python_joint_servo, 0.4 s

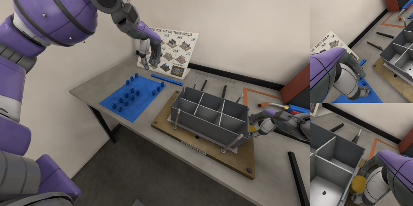R joints 87 54 -58 117 49 -74 61, 540 -159 75, -1 19 -98, 100 -1 -1, 35, tips 16 20 124, 24 71 125, 7 70 125, -10 43 55. L joints 126 72 -69 119 84 -79 31, 489 250 250, 1 0 -100, -96 29 -1, 21, tips 15 -28 124, 21 -65 125, 3 -65 125, -12 -65 121. Torso joints 373. Base. Camera 173 42 431, 60 36 -71, 52 -85 0
right.servo_j([1.518, 0.936, -1.006, 2.040, 0.860, -1.288, 1.065])
right.gripper.move(0.035)
right.move_thumb(0.016, 0.020, 0.124)
right.move_index(0.024, 0.071, 0.125)
right.move_middle(0.007, 0.070, 0.125)
right.move_ring(-0.010, 0.043, 0.055)
left.servo_j([2.192, 1.251, -1.212, 2.073, 1.472, -1.384, 0.548])
left.gripper.move(0.021)
left.move_thumb(0.015, -0.028, 0.124)
left.move_index(0.021, -0.065, 0.125)
left.move_middle(0.003, -0.065, 0.125)
left.move_ring(-0.012, -0.065, 0.121)
torso.move(0.373)
base.move(0.000, 0.000, 0.000)

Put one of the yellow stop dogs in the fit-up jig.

right.servo_j([1.501, 0.936, -1.011, 2.036, 0.844, -1.273, 1.066])
right.gripper.move(0.021)
right.move_thumb(0.019, 0.045, 0.118)
right.move_index(0.022, 0.058, 0.122)
right.move_middle(0.006, 0.057, 0.121)
left.gripper.move(0.022)
left.move_thumb(0.015, -0.028, 0.125)
